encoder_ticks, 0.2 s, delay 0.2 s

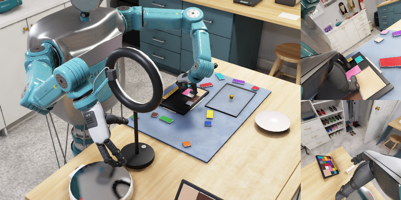R joints 103 43 -39 52 57 -102 71, 631 -432 328, 25 61 -75, 50 -75 -44, 96, tips 15 -12 123, 21 106 124, 4 106 125. L joints 99 38 -110 92 113 -103 -124, 400 269 18, 0 21 -98, 100 -2 0, 16, tips 17 -25 107, 17 -67 109, 7 -44 63. Torso joints 283. Base. Camera 1172 -1025 1010, -50 66 -57, 80 60 -1
3217,2540,1605,2636,2692,886,2857,96,15,-12,123,21,106,124,4,106,125,3179,2484,799,3098,3333,882,632,16,17,-25,107,17,-67,109,7,-44,63,283,0,0,2048

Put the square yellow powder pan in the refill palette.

3217,2540,1605,2636,2692,885,2858,96,15,-12,123,21,106,124,4,106,125,3188,2489,804,3107,3339,873,637,17,17,-25,107,17,-69,108,7,-43,68,283,0,0,2048
